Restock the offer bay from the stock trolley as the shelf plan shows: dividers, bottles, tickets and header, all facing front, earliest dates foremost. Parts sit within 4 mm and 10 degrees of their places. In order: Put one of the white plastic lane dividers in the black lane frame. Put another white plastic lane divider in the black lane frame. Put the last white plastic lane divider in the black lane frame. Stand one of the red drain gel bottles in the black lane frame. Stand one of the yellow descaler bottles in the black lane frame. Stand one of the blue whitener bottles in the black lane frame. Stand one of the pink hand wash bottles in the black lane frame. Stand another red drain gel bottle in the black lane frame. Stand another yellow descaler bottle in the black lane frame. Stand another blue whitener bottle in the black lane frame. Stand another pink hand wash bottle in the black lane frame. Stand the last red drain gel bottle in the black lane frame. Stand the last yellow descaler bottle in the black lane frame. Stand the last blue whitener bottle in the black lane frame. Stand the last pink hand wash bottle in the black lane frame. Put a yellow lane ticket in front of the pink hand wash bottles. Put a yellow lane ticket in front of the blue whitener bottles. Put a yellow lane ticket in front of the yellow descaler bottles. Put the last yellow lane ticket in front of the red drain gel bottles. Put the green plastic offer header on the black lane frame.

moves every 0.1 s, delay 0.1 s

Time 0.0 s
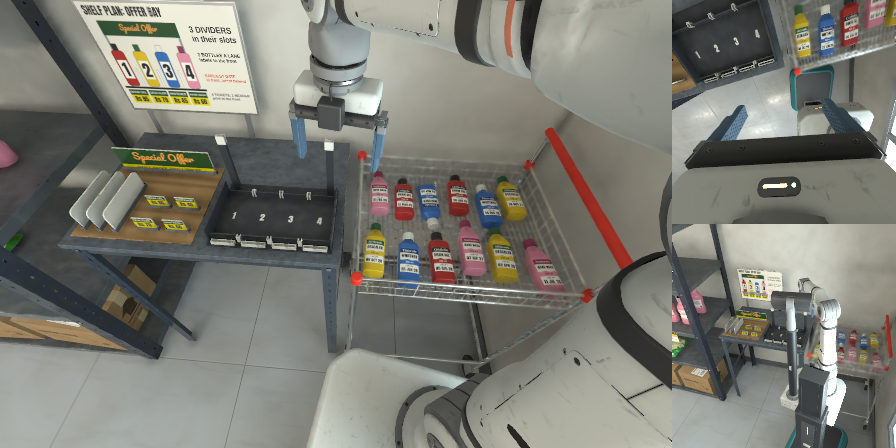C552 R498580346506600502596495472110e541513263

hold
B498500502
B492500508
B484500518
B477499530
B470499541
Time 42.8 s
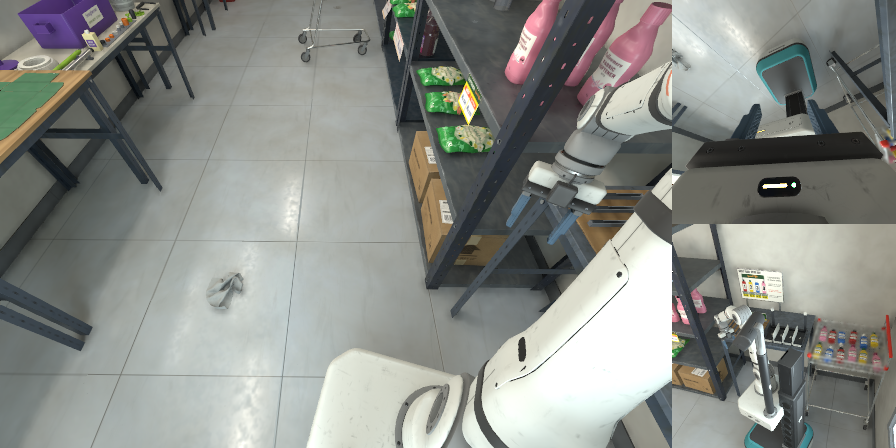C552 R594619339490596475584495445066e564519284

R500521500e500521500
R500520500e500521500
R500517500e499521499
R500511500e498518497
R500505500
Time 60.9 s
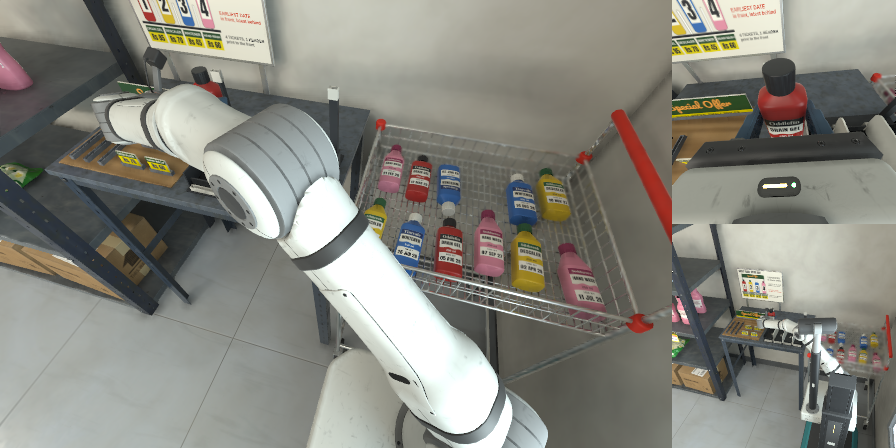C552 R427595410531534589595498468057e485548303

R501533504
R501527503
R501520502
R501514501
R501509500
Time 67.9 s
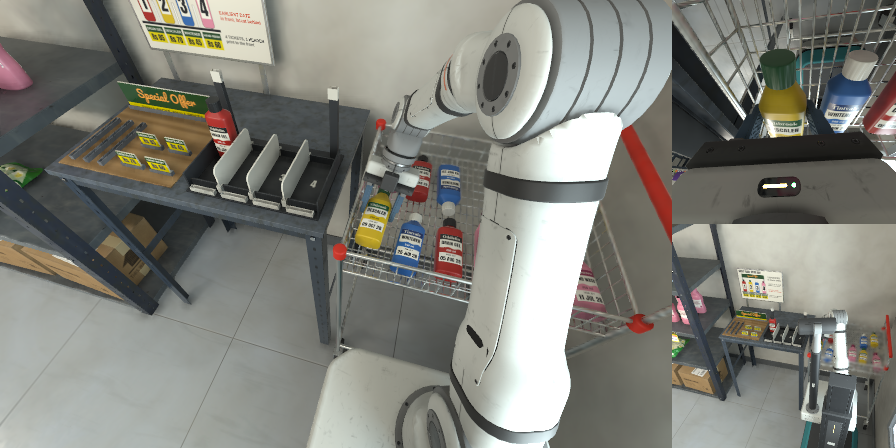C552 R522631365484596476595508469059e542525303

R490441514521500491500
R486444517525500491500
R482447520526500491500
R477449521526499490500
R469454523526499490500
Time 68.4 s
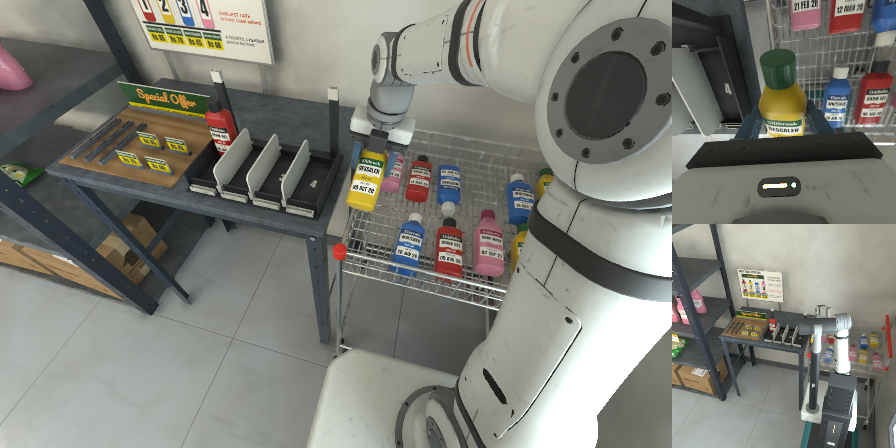C552 R514603373501598519596504472059e539515279

R462460523526499491500
R456471524526499492500
R452480524526498492500
R451490522525498493500
R453494520523498493500
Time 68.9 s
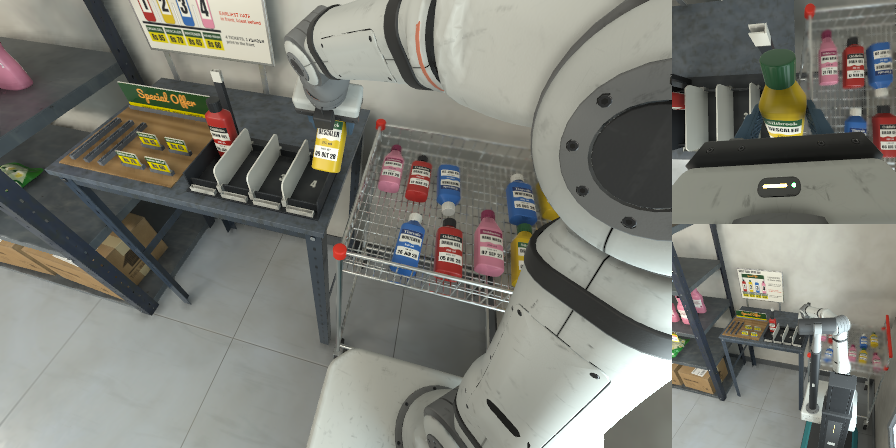C552 R489590386515575564597501476059e534515275

R455496518522498494500
R456496518522497494500
R454496519523497494500
R451496520523497494500
R450498520519498496500
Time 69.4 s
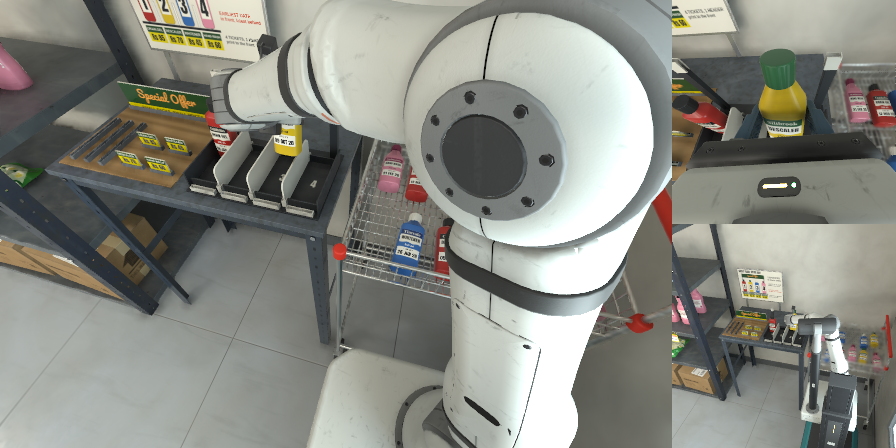C552 R467588394518546587598499480059e519520283

R453500520514498497500
R462501517508499498500
R470503514
R481502510
R488502507
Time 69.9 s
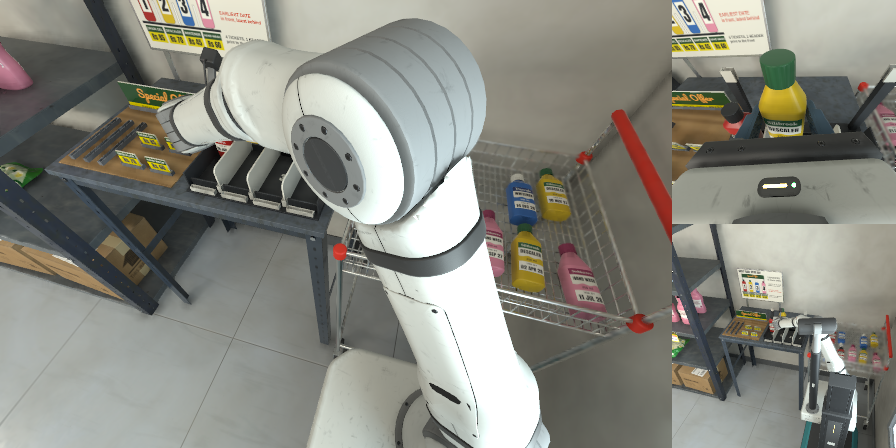C552 R448589403518534592598499481059e506528292

hold
R499500500
hold
hold
R500505500
R501513501501500500500
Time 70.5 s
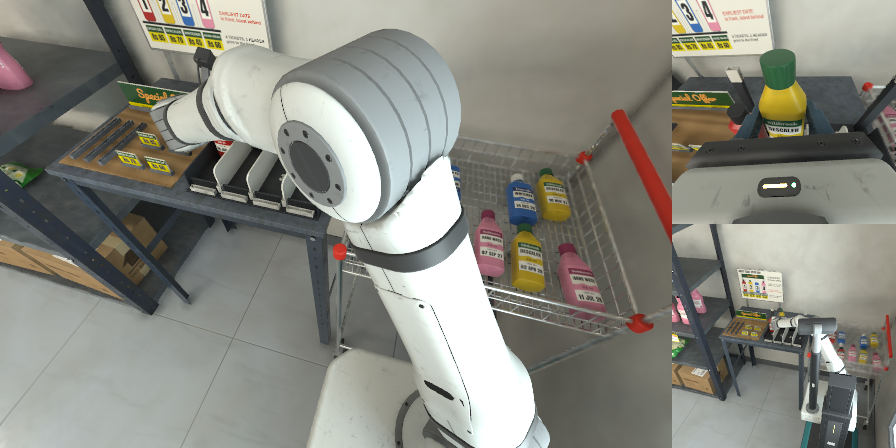C552 R447591403518534592598499481059e504529293

R501525503501500499500
R502533505
R502533505
R501527504
R501519502
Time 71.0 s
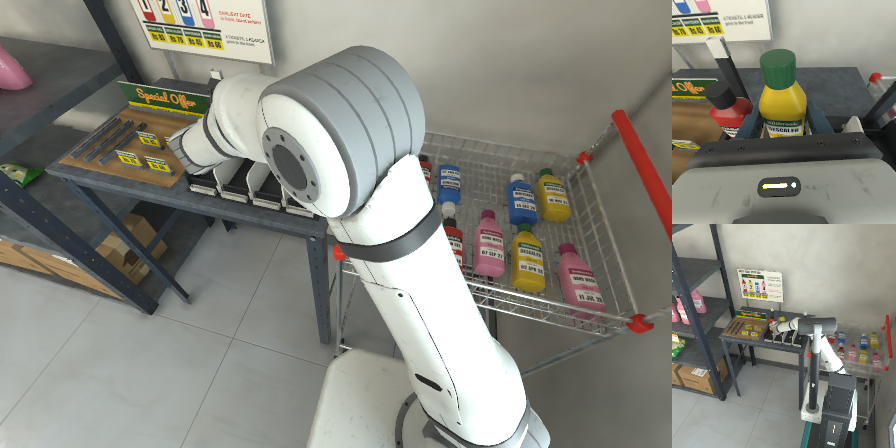C552 R447605406518533593598498481059e500534298

R501513501
R501508500
R500506499
R500504500
R500503500500500500515
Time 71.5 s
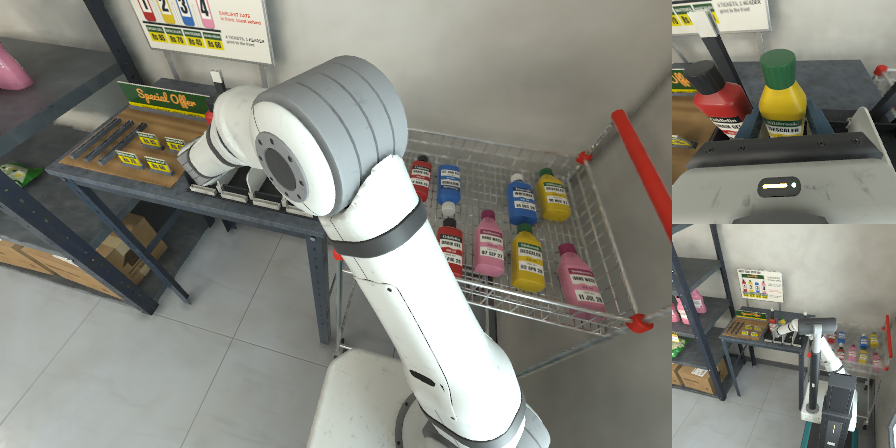C552 R448610406518533593598498481059e499536300

R500503500500500500512
hold
hold
hold
hold
R500497493
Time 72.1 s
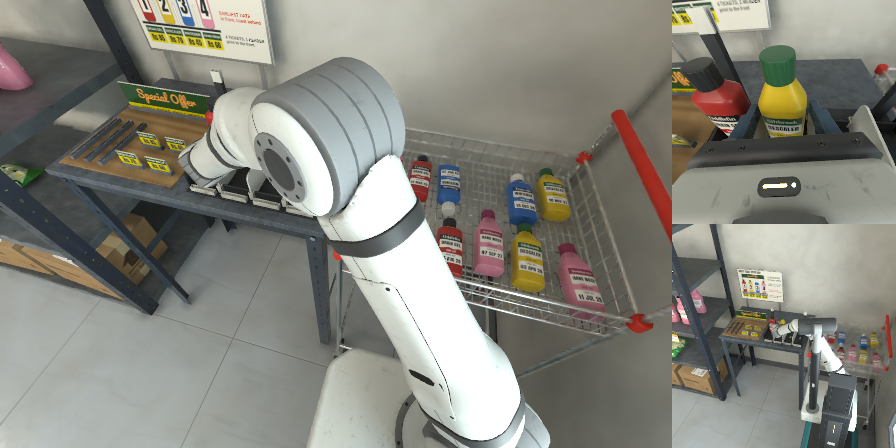C552 R448611406518533593598498481071e498536300

R499494486
R497490477
R497487471
R505486464499499498500
R517486461498499495496
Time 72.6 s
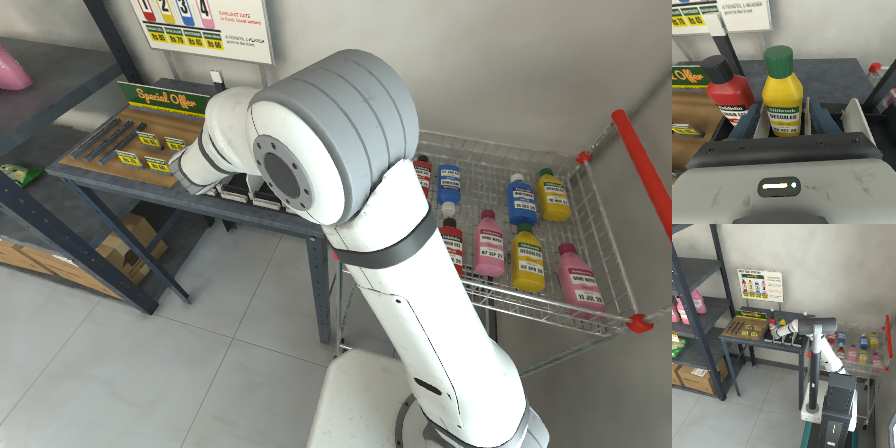C552 R447606396518533593598498481071e501530292

R530490466495498489500
R537494474492496482500
R538498482489494478500
R534499487488493476500
R530500489488492475500
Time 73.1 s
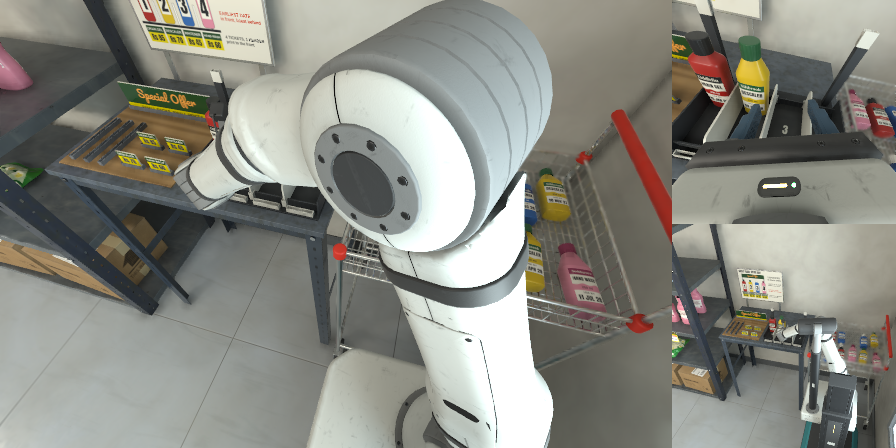C552 R463603381521539590595469491067e514521282

R529500489488491476500
R529499489487490477500
R529499489487490477500
R528500489487489478500
R528500489486488478500
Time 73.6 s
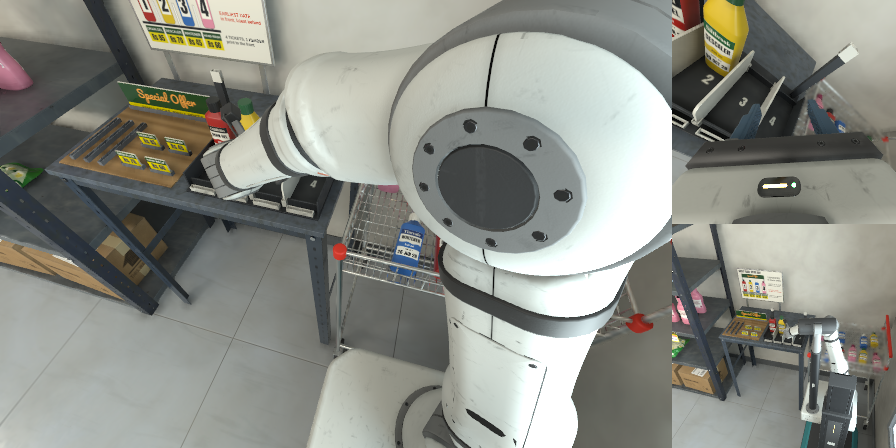C552 R479604374524549584573434518067e523517276

R529499489486487479500
R530500490486487479500
R531501491486487480500
R531502492485486480500
R532502494484486481500
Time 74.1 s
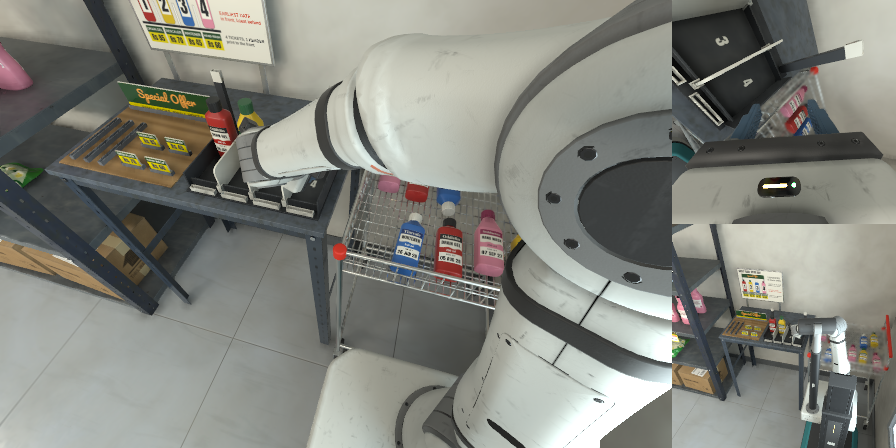C552 R497604368526561575533422553067e532514270

R533503496484486482500
R533504498484485483500
R533505500484484483500
R533506503483484484500
R533507505483484485500
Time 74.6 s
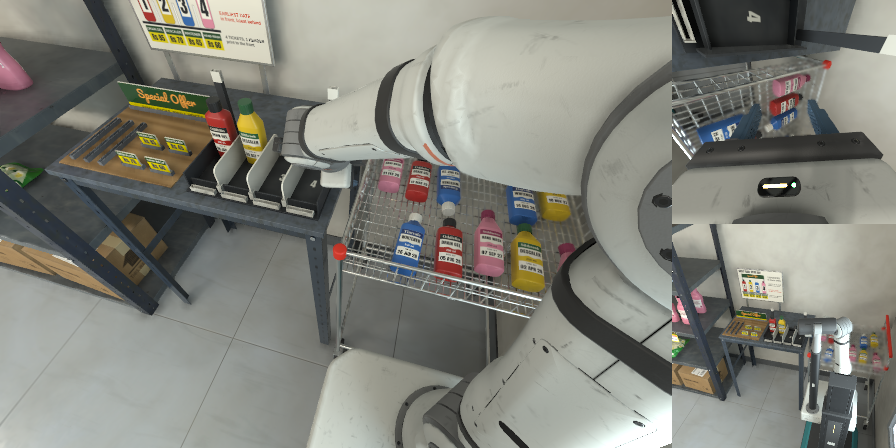C552 R514605366527572563496435576067e538513268

R532508507483483486500
R532508508484482488500
R531508509484481489500
R531509510485481490500
R530509511485480491500
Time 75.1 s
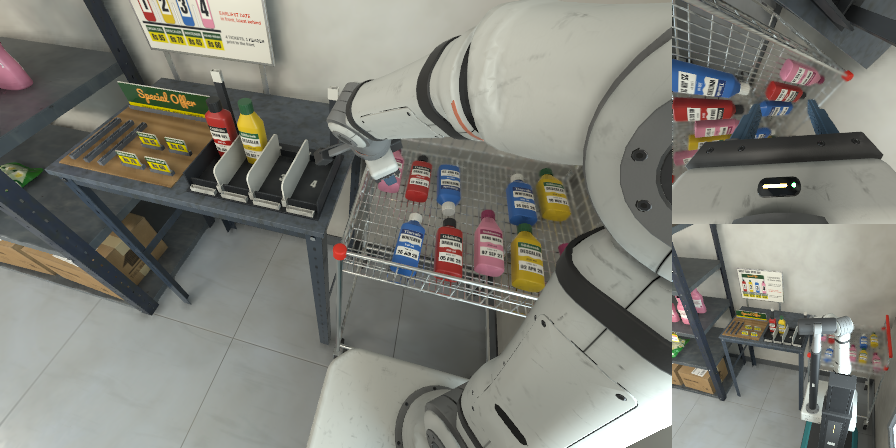C552 R532608371526583549459464584067e539514272

R530509512486480492500
R529508512487479493500
R529509511488478493500
R530508512488478494500
R530509512489478495500
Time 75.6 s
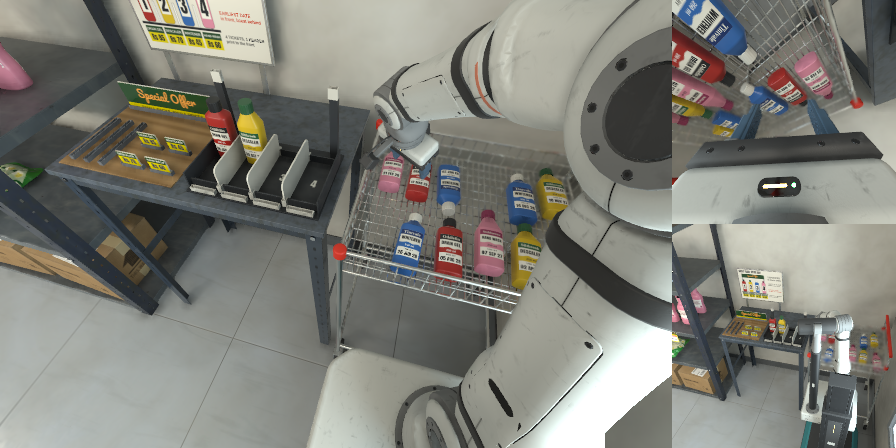C552 R548612378522591536427490568067e542516280

R529509513490477495500
R529509512491476496500
R532510513492477496500
R535513514493479497500
R536518514494485498500
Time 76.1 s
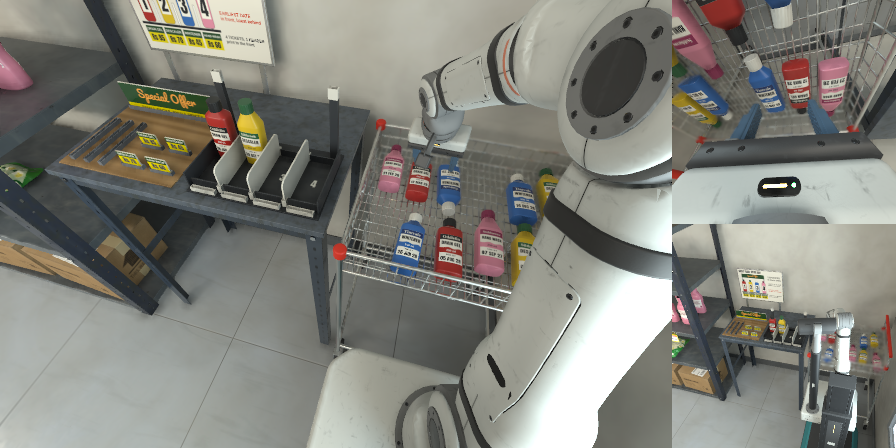C552 R565617386515595528406506533067e547519290

R533522512495491498500
R523525507496496499500
R513524503
R506518500
R502512499
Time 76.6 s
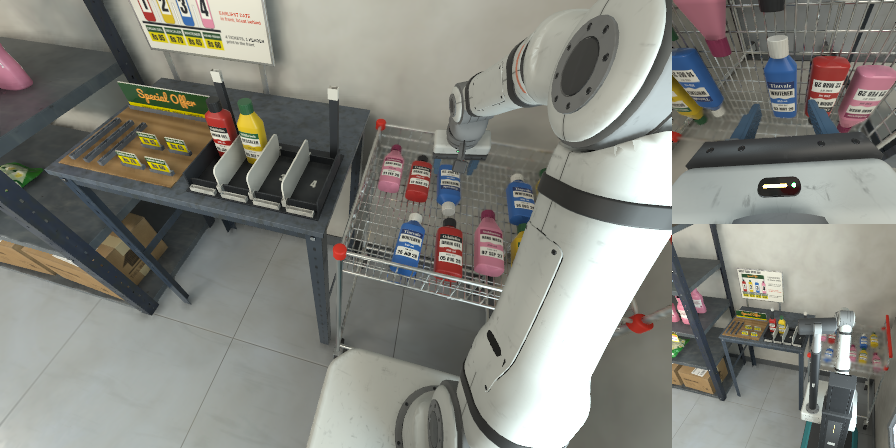C552 R577628391513596523403509521067e552523300

R500506499
hold
hold
hold
R501504501
R502511501
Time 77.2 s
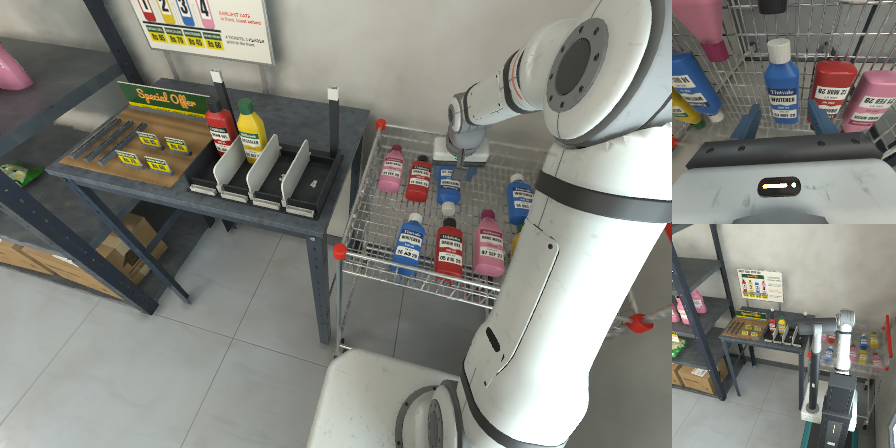C552 R577631391514596523403509521067e552524301

R503522501
R504529501
R504530500
R503526499
R502518499
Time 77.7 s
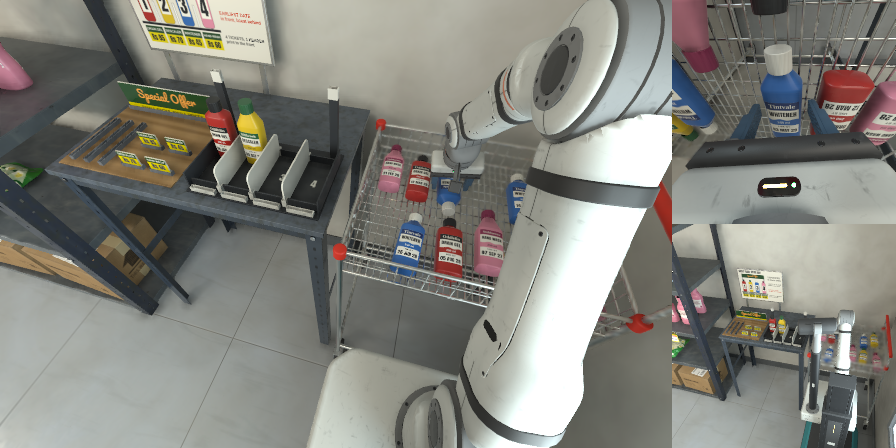C552 R579643391514596523403509522067e554528308

R502511500
R501505500
hold
hold
R500500500500500500481
hold
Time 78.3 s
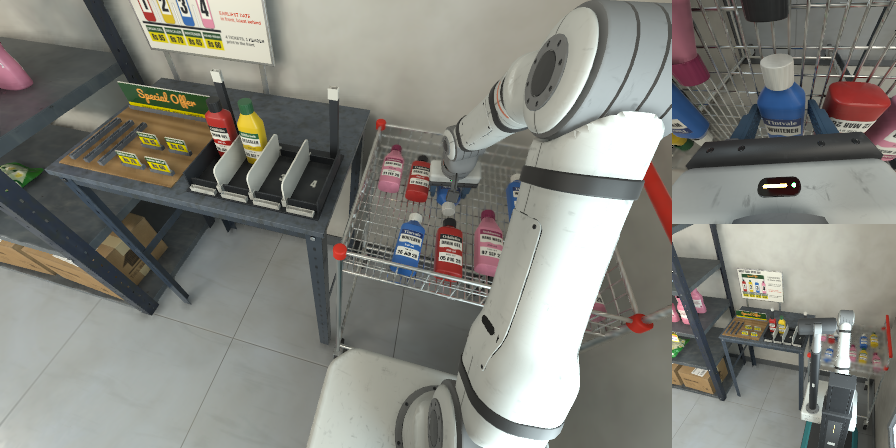C552 R580647391514596523403509522067e554529310

hold
hold
hold
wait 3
R499492500
R498483500
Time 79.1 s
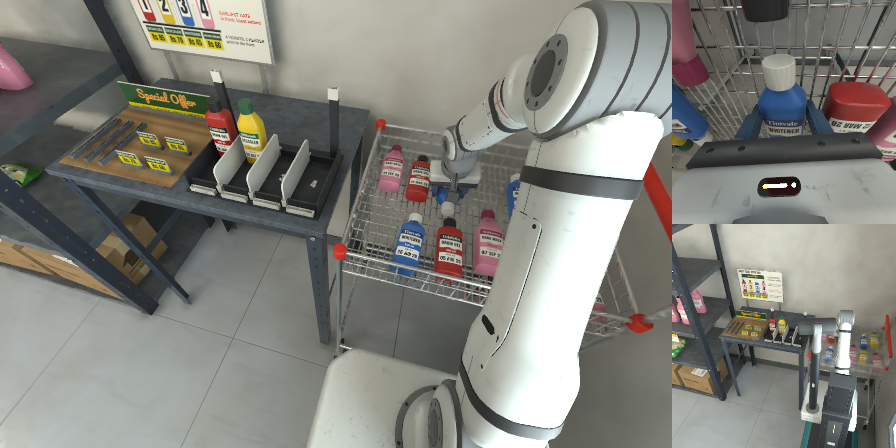C552 R580648391514596523403509522059e554529309

R495468501503502500500
R492457501506505500500
R485454500508511500500
R480459498510517502500
R477468497511522503500
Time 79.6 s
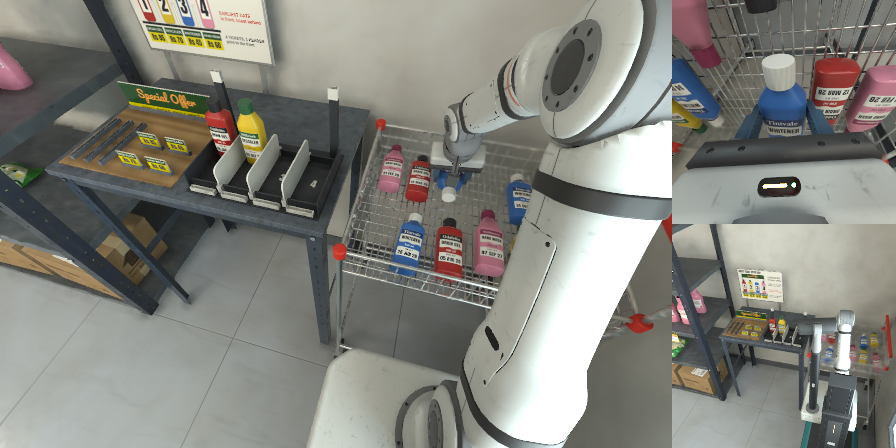C552 R575630390516594529406506533059e549522297

R477474496511524504500
R476478496512524505500
R476480496512523506500
R476481495513523507500
R476482496514523507500
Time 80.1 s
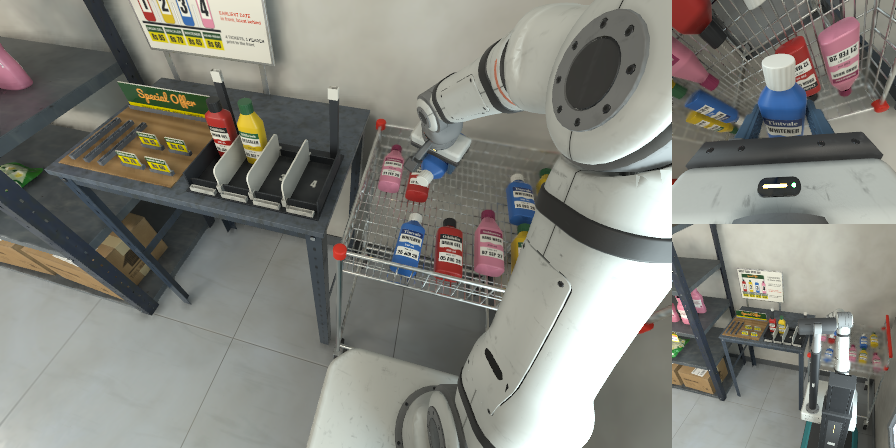C552 R562618387523589540428488568059e544518287

R475482496514522507500
R475481496515522508500
R475481496516521509500
R475481496517521510500
R475481496517520511500
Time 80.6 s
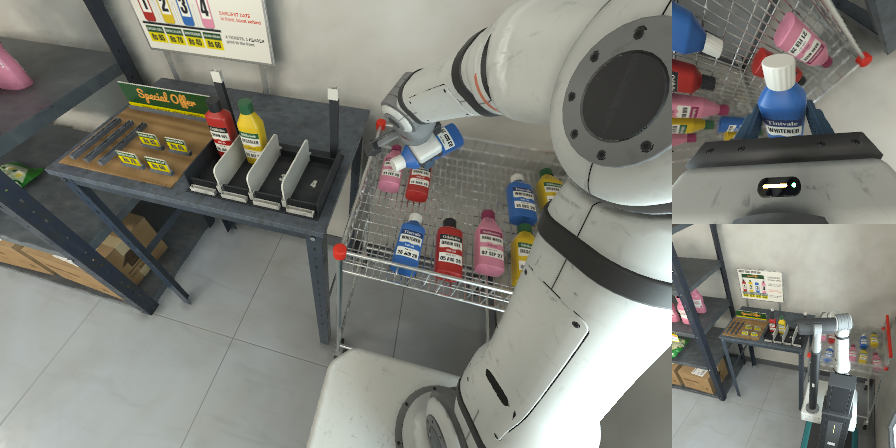C552 R548609384529580553462459583059e540515279

R475481496518519512500
R475481496518518513500
R475482496518517514500
R475482497518516515500
R475483497519516516500
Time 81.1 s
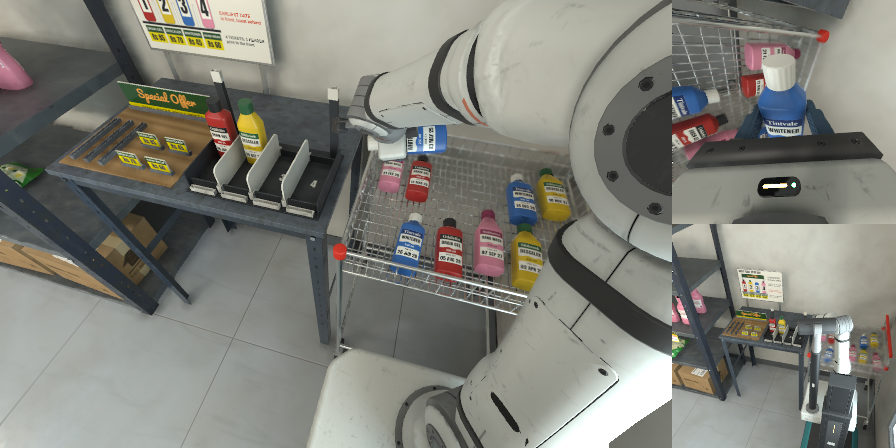C552 R534601382532568566502430571059e539514272

R474484498518515517500
R474485499518514517500
R474486500518513518500
R473487501518512519500
R472488502517511520500
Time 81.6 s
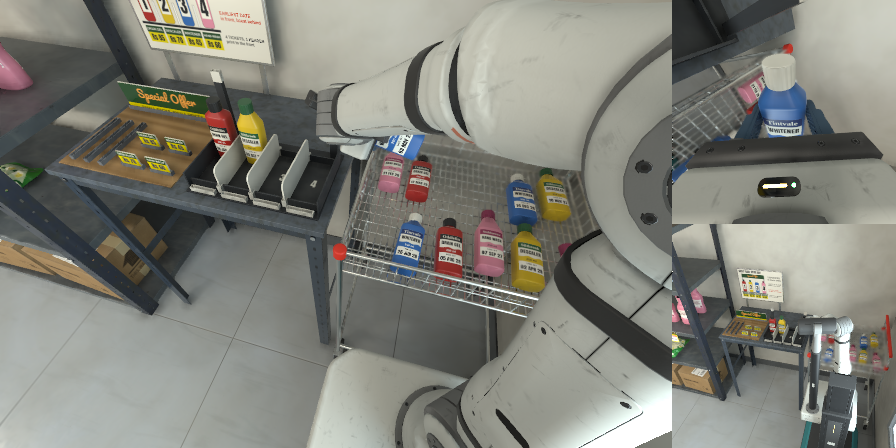C552 R519595382532554578541418540059e538514269

R472490503516510521500
R472491504516510522500
R472492505516510522500
R472494506515509523500
R472496507515508523500
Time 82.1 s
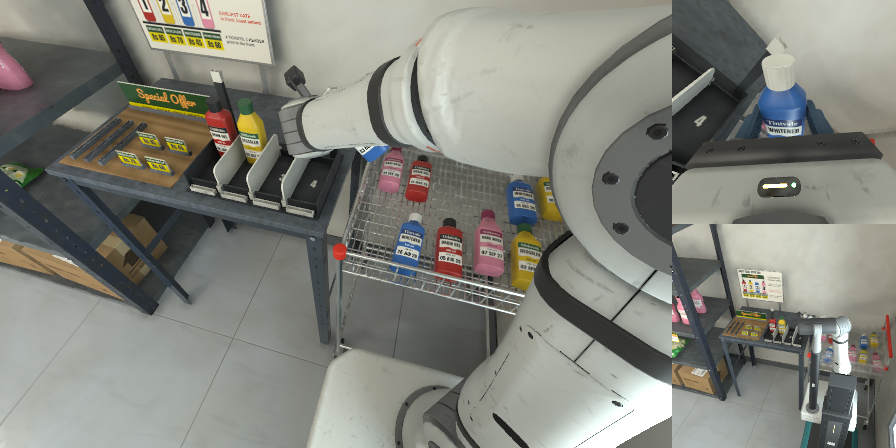C552 R503590385529541586575434506059e534514271

R472497508514507524500
R471497508513507524500
R471497508513506525500
R469497509513505525500
R463499512511502523500
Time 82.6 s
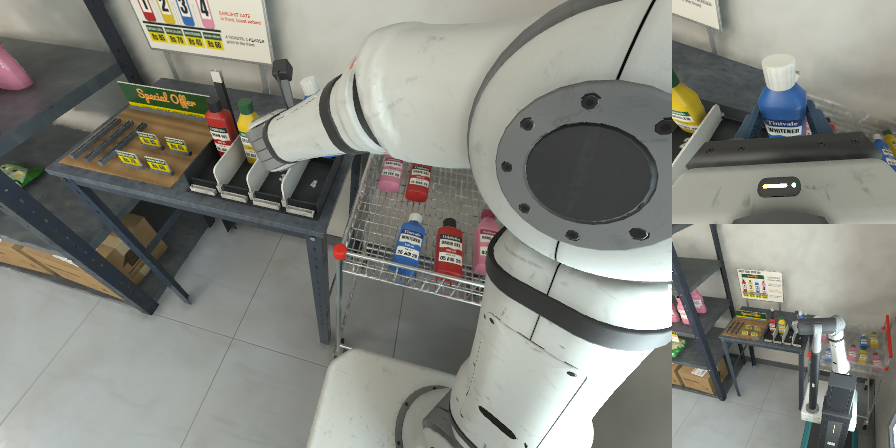C552 R487588390525531592595473483059e527517277

R459500514509501520500
R462501514506500512500
R468501513503499505500
R478501509
R488501506
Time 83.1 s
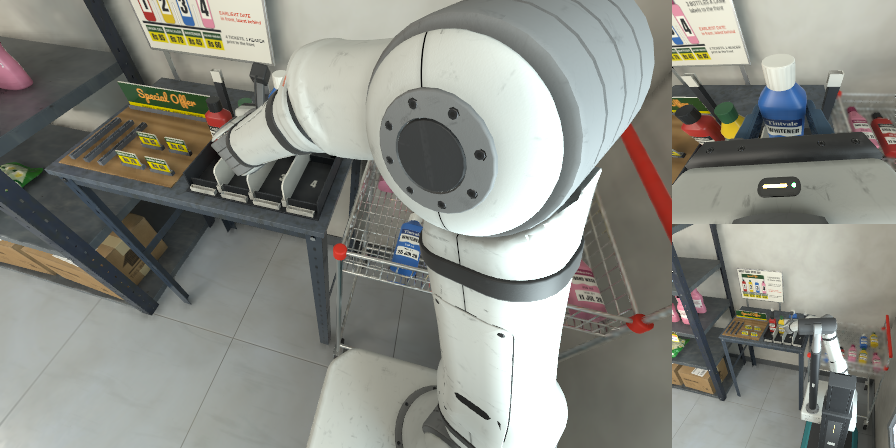C552 R469588397519526595598499481059e517521285

R495500502
hold
hold
hold
R501505501
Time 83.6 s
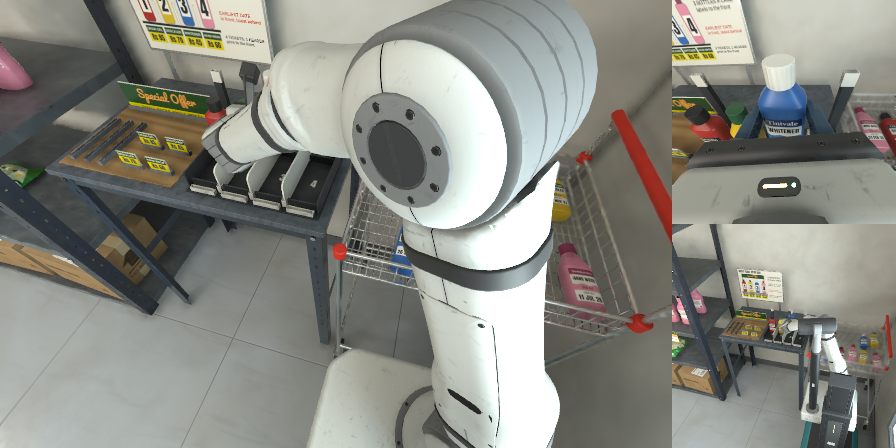C552 R466589398519526595598499481059e516522286

R501513502
R502525503
R502533504
R502533504
R502528504
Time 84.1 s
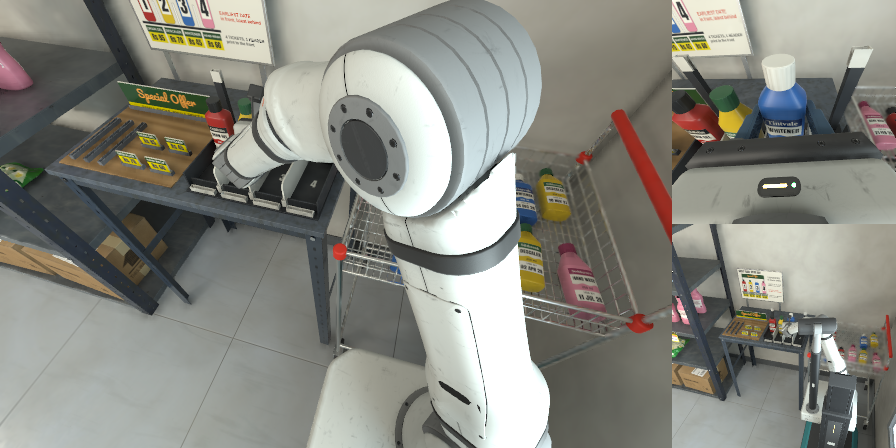C552 R467602400519525595598499481059e511526292

R502520502
R501514501
R500510500
R500506500
R500504500
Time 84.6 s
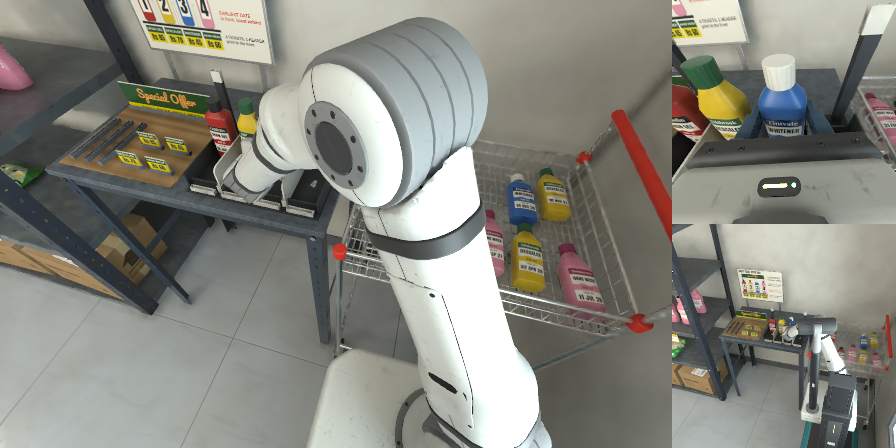C552 R468610401519525595598499481059e509529295

R500502500501500500514
R500502500500500500512
hold
R500501500
hold
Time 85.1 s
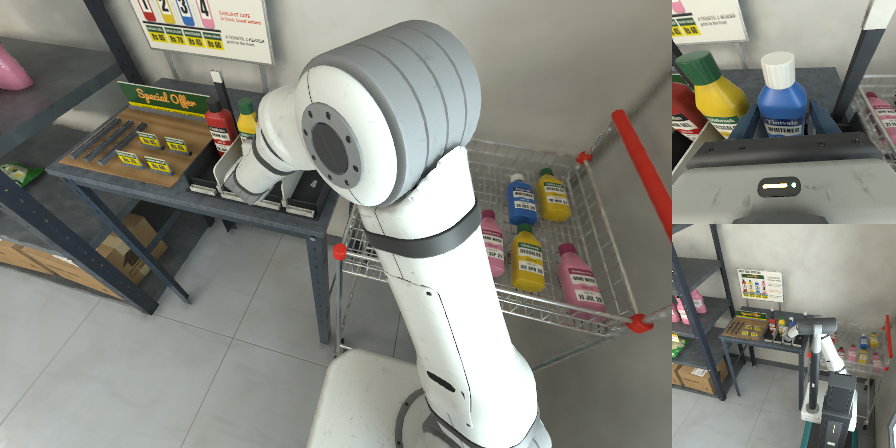C552 R468610401519525595598499481071e508529296

hold
hold
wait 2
R499497493
R498495485
R496492475
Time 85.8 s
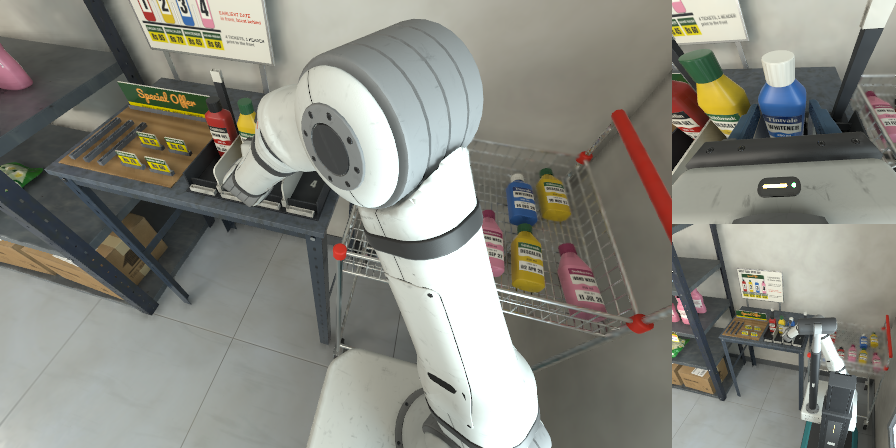C552 R467609398519525595598499481071e508528294

R498491469
R507490463499500500500
R521490461497501500496
R540494466493501500500
R555500473488501501500
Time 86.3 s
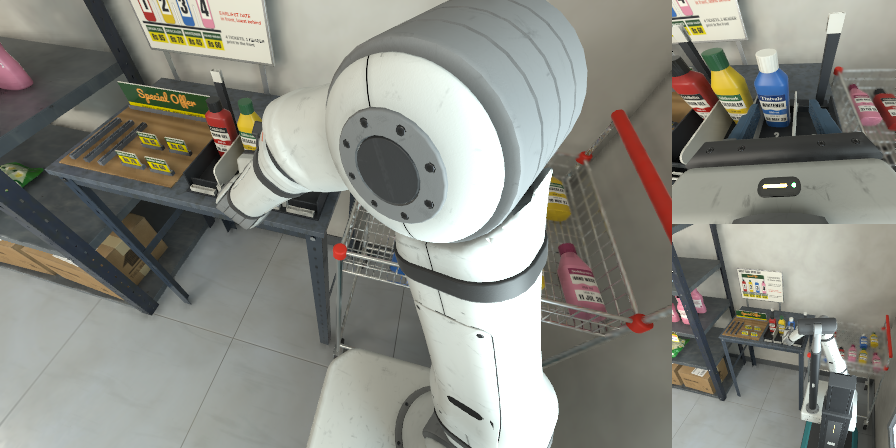C552 R475605380519530594598498481071e518520281

R564504478483501501506
R565506479479501501500
R562507479479502501500
R557507480480502501500
R549506482482502501500
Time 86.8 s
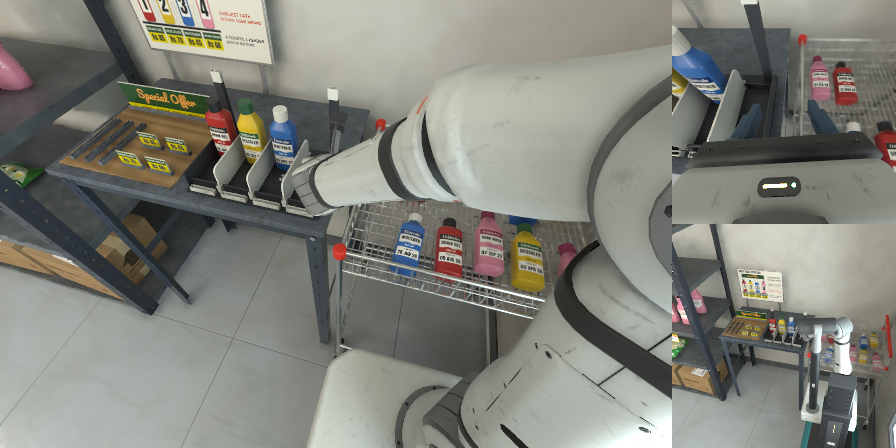C552 R506608368519559578598494481067e540513263

R543506485485501501500
R538506487487501501500
R536506487487501501500
R534505487488501500500
R535506487488501500500
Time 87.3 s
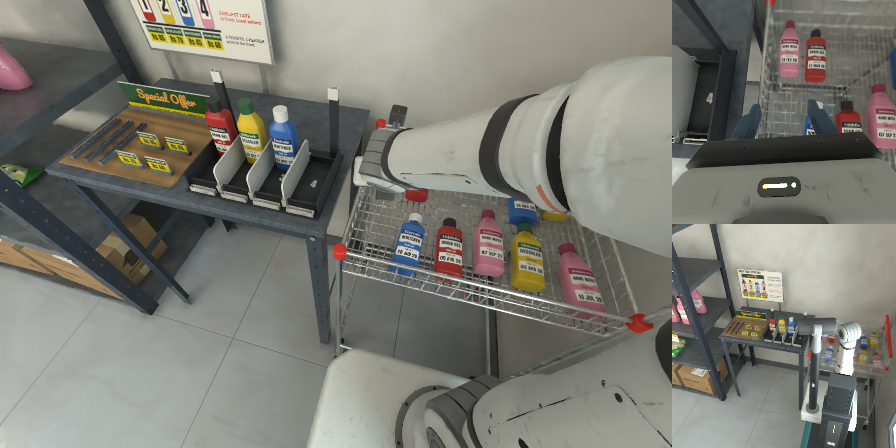C552 R526610361519576562598491481067e545512254

R536507487487502500500
R539507486486502501500
R543507484485502501500
R549508482483502501500
R556508479481502501500
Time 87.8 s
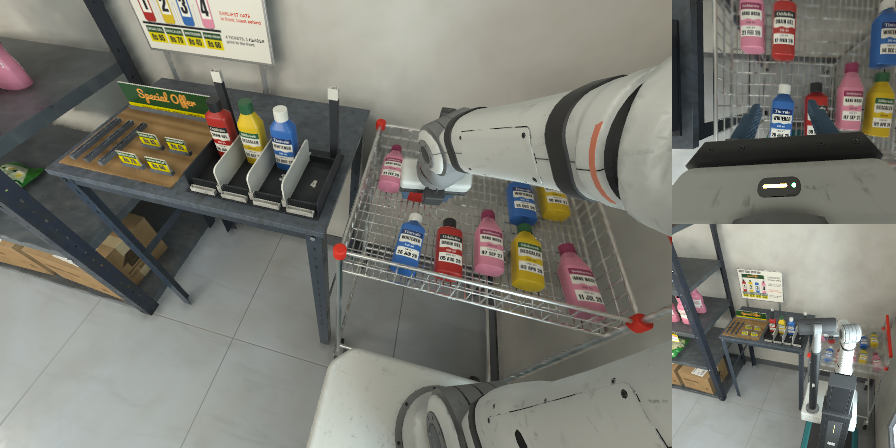C552 R548613353519590540597488480067e545512253

R561509477479502501500
R563508476478502501500
R564509476478503501500
R564509476478503501500
R564508475478503501500
